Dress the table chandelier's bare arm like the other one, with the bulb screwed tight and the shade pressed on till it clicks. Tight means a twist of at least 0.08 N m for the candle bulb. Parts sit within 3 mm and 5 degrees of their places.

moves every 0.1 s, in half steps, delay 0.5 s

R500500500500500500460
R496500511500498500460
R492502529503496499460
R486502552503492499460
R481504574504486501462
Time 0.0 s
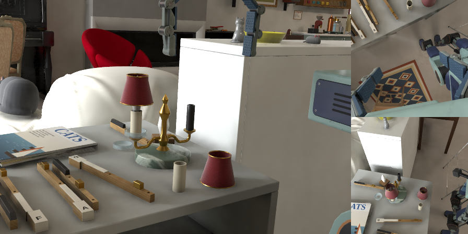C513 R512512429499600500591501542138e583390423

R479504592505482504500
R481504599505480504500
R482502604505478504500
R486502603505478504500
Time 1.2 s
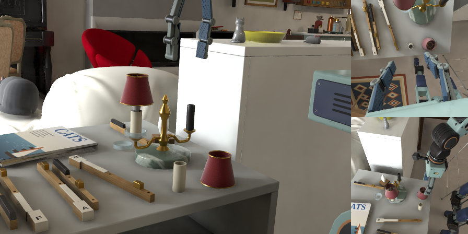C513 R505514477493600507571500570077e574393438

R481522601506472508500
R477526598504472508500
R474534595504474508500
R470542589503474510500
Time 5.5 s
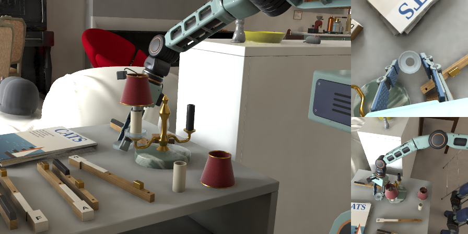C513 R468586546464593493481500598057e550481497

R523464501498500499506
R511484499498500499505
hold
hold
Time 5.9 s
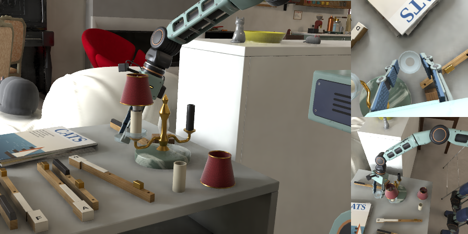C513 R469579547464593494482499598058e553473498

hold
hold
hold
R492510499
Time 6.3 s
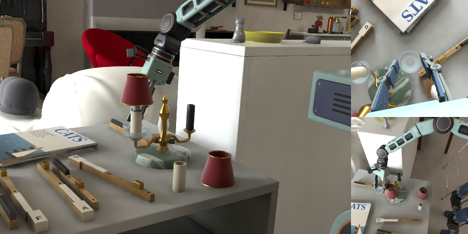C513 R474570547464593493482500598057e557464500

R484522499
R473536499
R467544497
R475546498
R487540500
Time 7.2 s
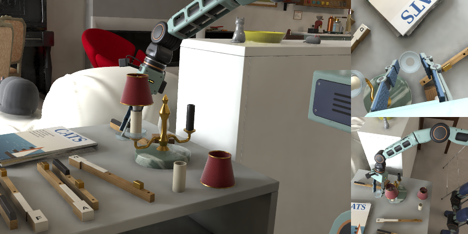C513 R468578547464593493481501598057e552473498

hold
R500500500
R501506498
R501512498500500500487
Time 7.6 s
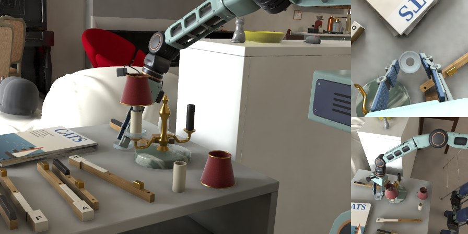C513 R468584547464593493482500598059e550480497

R503510499
hold
R500502500
hold
R500502500500500500496
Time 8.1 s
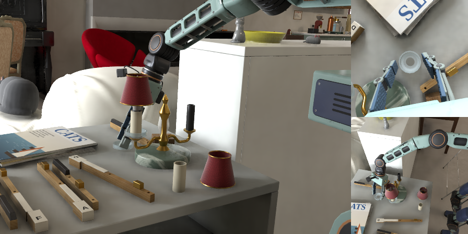C513 R468585547464593493482500598067e550480497

hold
hold
R502484501
R507464504
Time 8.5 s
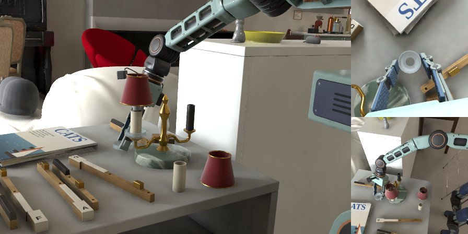C513 R468586547464593493482500598057e550481497

R519442513
R530434517
R531444515500498500500
R523464508
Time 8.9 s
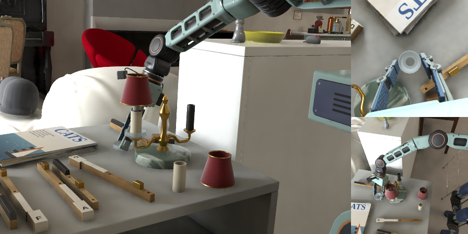C513 R468586546464593493482501598057e550481497

R511482504
hold
hold
hold
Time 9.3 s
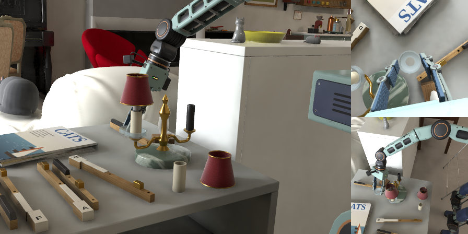C513 R473573549463593494482500598057e554470499

R509486503
R523470506
R542450506
R556438502
R567430495
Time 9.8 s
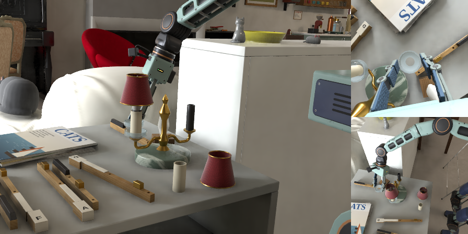C513 R475570550464593493481500598057e557466500

R573434484
R579444472
R584456463
R584472463
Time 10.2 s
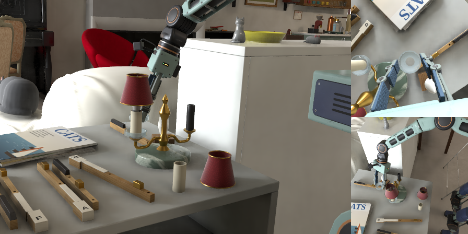C513 R480564551463593494481499598057e562459501

R579488466
R556502471
R534508475
R515506488
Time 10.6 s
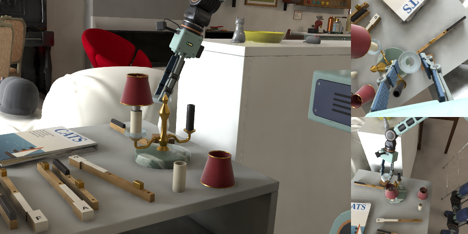C513 R496550548463593494482499598057e576440499

hold
R501500498
hold
R500502500
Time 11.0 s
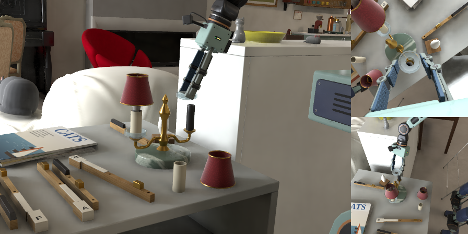C513 R512546540463593494482499598057e589429495

R502510501
R502518501
R502522501
R501524503
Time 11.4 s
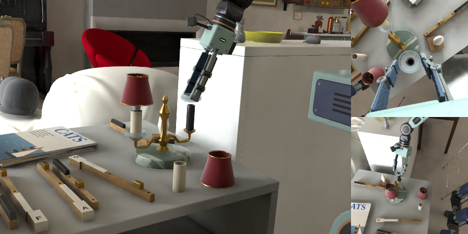C513 R514547538464593493481500598057e590428495

R499538502
R500554500
R500560500
R499554502
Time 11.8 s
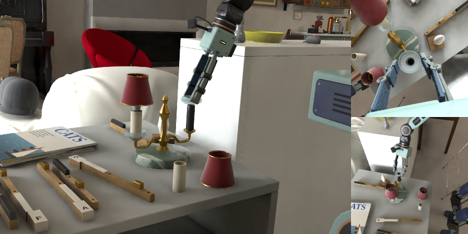C513 R514549538464593493481500598057e590430495

R500540500
R501526498
R501512498
hold
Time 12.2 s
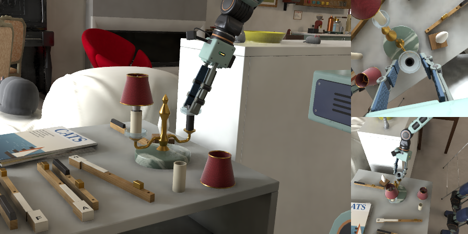C513 R515558538464593493481501598057e589435498

hold
R500502500500500500515
R500502500500500500513
hold
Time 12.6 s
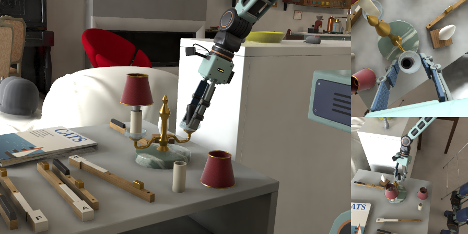C513 R515567539464593493481500598057e588441501

hold
hold
hold
hold
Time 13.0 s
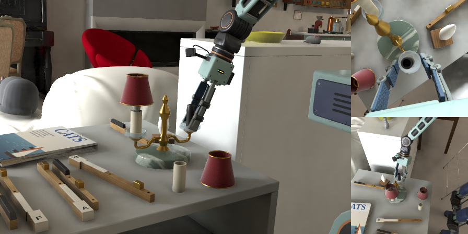C513 R515567538464593493481500598059e588441501

hold
R500480500
R500458500
R500432500501500498500
R499420496501500496486
R493426478500500494500
R486444455501500492500
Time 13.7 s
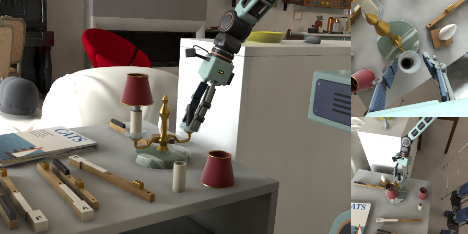C513 R515567538464593493481500598070e588441501

R484474429502500488500
R485498406503500484500
R488520399502500482500
R491532402502500482500
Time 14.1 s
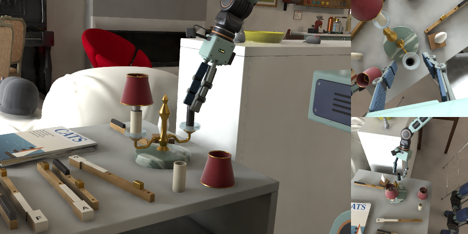C513 R514552538465594494482499598068e588432497

R491540402502500482500
R491542402504498482500
R491544402504498482500
R492546406504500482500
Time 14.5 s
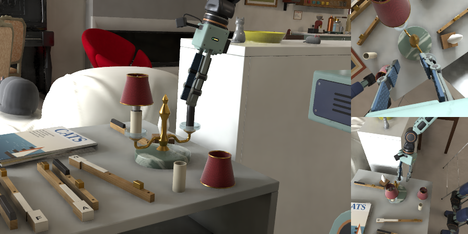C513 R511547521474597496482499598056e581420486

R490544410501500484500
R488538418503500486500
R491530440501500490500
R494524462500500494500
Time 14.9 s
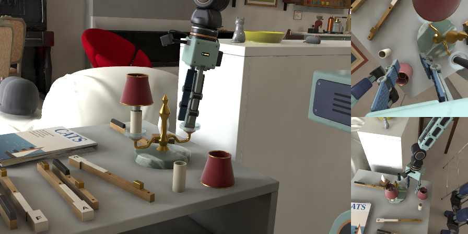C513 R508556499487599498481500598056e565416476

R497512484
hold
hold
R500500500
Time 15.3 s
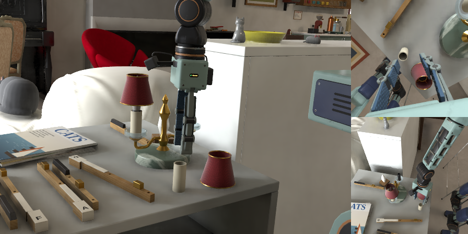C513 R505565480499600500481500598056e548418465

R500504500
R500514500
R500526500
R498538499
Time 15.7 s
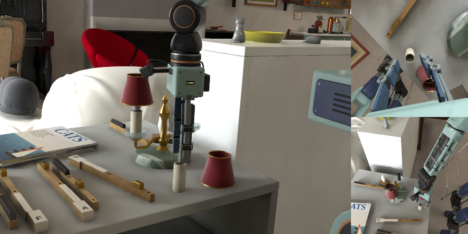C513 R505568476500600500481500598056e543420462

R497542501
R499534502
R500524500
R500512500
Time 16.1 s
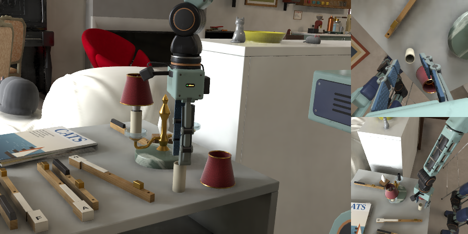C513 R505570476500600500481500598056e542421463

hold
hold
R500498500500500500468
hold
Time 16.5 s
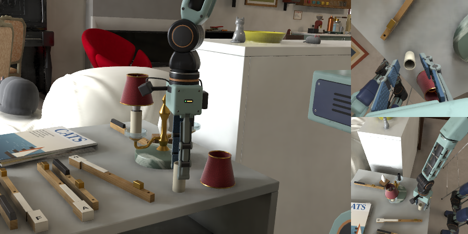C513 R505578477501600500481500598056e538427465

hold
hold
hold
hold
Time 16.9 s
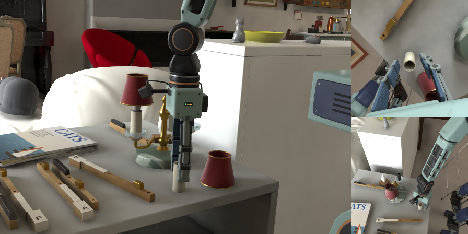C513 R505579477500600500481500598056e537428465

hold
hold
R501482503
R503462510
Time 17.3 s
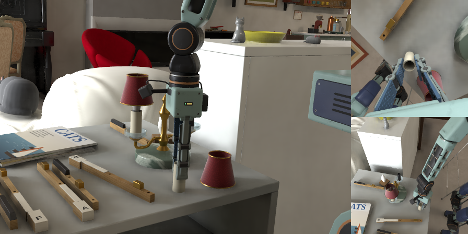C513 R505579477500600500481500598027e537428465

R507446528
R511442542500500500500
R509450543
R506466532
R503486516
hold
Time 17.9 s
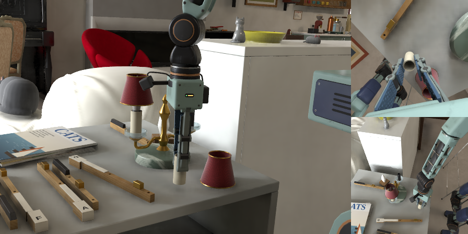C513 R505573478500600500481500598027e540425464

R500500500
hold
R499498502
R501488511
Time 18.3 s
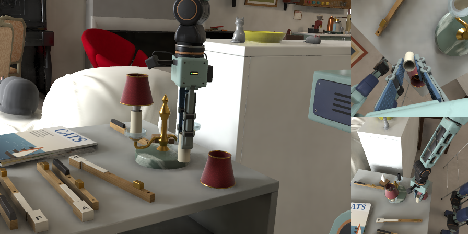C513 R507564486500600500481500598027e548419467

R503476522
R505462542
R507452559
R509450573
R510454584
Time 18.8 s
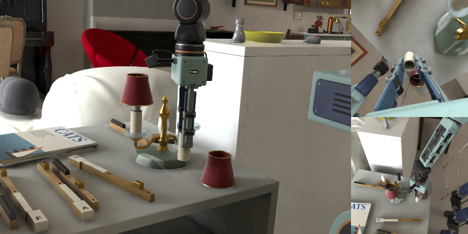C513 R507563486500600500481500598027e549418467

R508460587
R508466589
R510470590
R509470592
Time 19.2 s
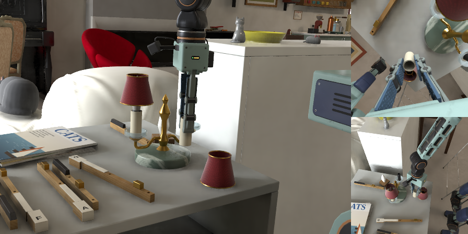C513 R508555495500600500481500598027e555416469

R509474585
R508480577
R505490559
R502500537
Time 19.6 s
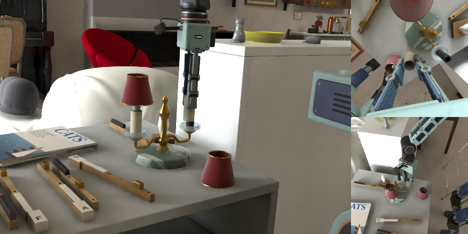C513 R510546514500600500481501598027e561416475

R501502517
R500500506
hold
hold
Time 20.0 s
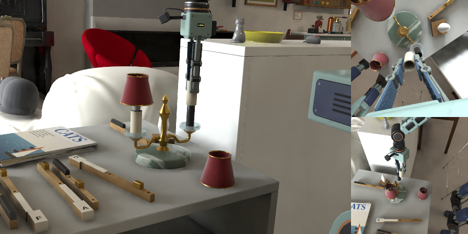C513 R513540533501600499481501598027e564421482

R500510500
R500518500
R497520501
R499524502
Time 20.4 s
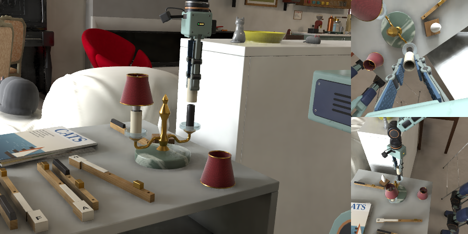C513 R513540538501600500481500598027e564424484

R500536500
R501550498
R500556500
R500552500
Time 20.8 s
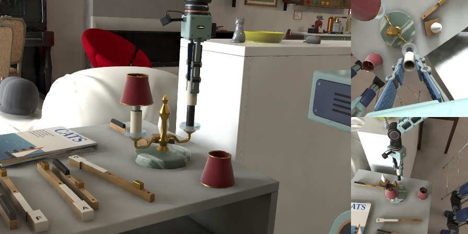C513 R513543538501600500481500598027e564425484

R500536500
R500524500
hold
hold
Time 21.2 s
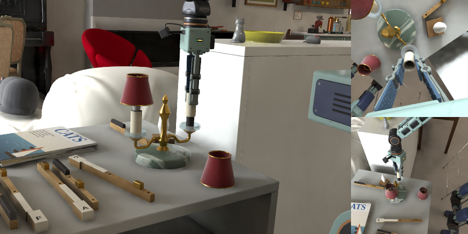C513 R513552538501600500481500598027e562429487

hold
R500502500500500500517
hold
hold
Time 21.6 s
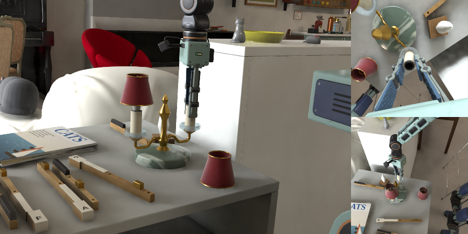C513 R513559539501600500481500598027e560434489

hold
hold
hold
R500484500
R500466500499500502516
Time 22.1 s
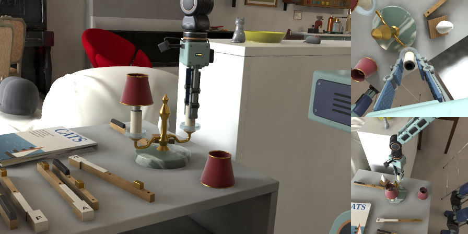C513 R513559539501600500481500598041e560434489

R492452504499502504500
R480448514498502506500
R463462534499502508500
R450482553498504512500
R447510564497506516500
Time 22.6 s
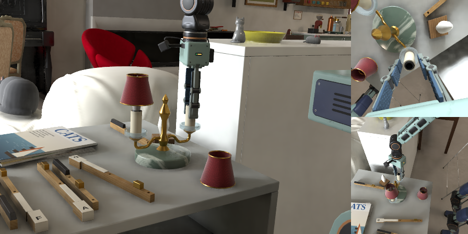C513 R513558539501600500481500598045e561433489

R452530574497506516500
R462542569497506514500
R469544561500504513500
R478538545501504511500
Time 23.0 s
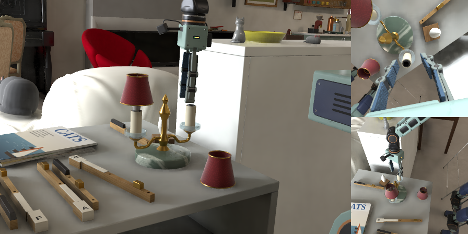C513 R509548542496600500483499598061e563431488

R487526527502502507500
R494514513
hold
hold
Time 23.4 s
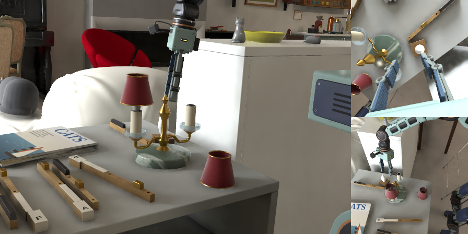C513 R498552557486599497487501599061e560449497

hold
R500514500
R500530500
R500550500
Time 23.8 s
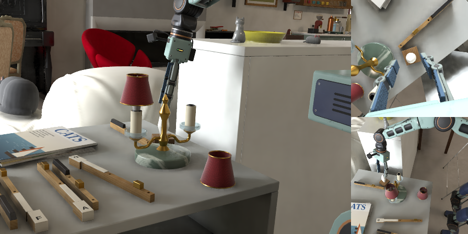C513 R495559564481598497488500599061e558460500

R500558500
R500558500
R500548500
R500534500
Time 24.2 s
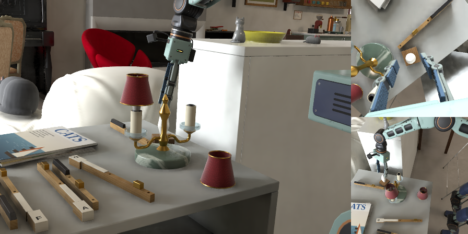C513 R495560564481598498488500599061e558461500

R500524500
hold
R500502500
R500500500500500500471
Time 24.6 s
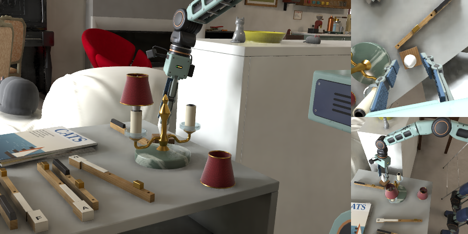C513 R495572564481598498488500599061e557469500

hold
hold
hold
hold
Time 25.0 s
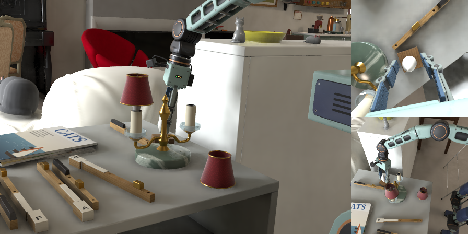C513 R495577564481598498488500599061e557473501

hold
hold
hold
R500482500
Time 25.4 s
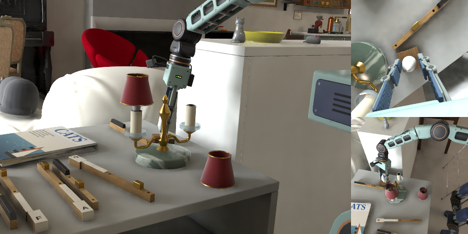C513 R495577564481598498488500599038e557473501

R501462498
R508442490
R517436480
R520446479
R515464480
R508484488
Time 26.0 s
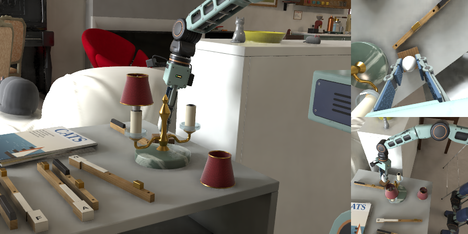C513 R495576564481598498488500599034e557472501

R503494497
hold
hold
R505490491
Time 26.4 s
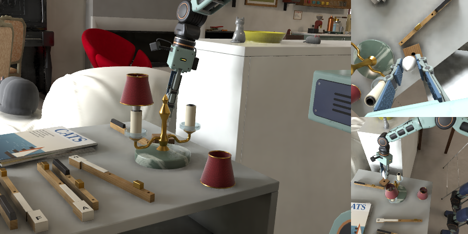C513 R498563561480598498488499599034e561456500

R514476484
R525458470
R531446458
R534434450
